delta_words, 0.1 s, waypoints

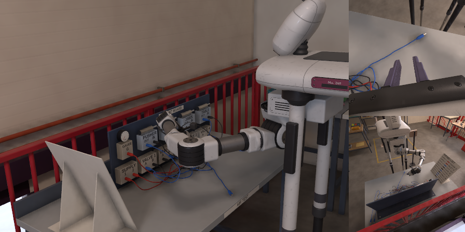R 84 682 1622, 64 77 -7, -12 0 -99, 28. Base. Camera 824, -1 29 96, 100 4 0

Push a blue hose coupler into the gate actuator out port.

R right 40 down 30 near 10 cw 34 B500500500
